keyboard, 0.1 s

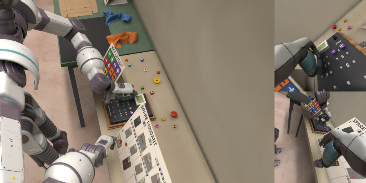R -136 1217 699, 2 100 6, 37 -6 93, 70, tips 21 13 153, 30 103 155, 6 104 155. L -37 1269 1092, 12 97 23, -93 18 -31, 3, tips 24 -40 134, 27 -72 136, 9 -56 78. Base. Camera 2094, 1 74 67, 100 -1 0

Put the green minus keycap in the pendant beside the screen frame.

-
